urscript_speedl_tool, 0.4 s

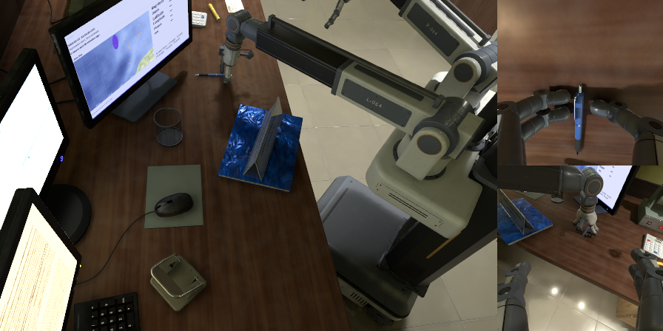R 306 684 1210, -76 54 -36, -53 -20 82, 126, tips 0 -75 146, 12 74 147, -12 74 147. L -3 919 1097, -15 99 5, 6 6 -100, 23, tips 0 21 129, 12 -19 130, -12 -19 130. Camera 919, 8 80 60, 100 -10 0

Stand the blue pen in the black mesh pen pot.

speedl(in_tool([0.000, 0.000, 0.000, 0.00, 0.00, 0.00]), a=5) # right
rq_move(0) # right
set_thumb([0.000, 0.000, 0.000]) # right
set_index([0.000, 0.000, 0.000]) # right
set_middle([0.000, 0.000, 0.000]) # right
speedl(in_tool([-0.002, 0.001, 0.000, 0.00, 0.00, 0.00]), a=5) # left
rq_move(229) # left
set_thumb([0.000, -0.013, 0.001]) # left
set_index([0.000, 0.014, 0.000]) # left
set_middle([0.000, 0.013, 0.001]) # left
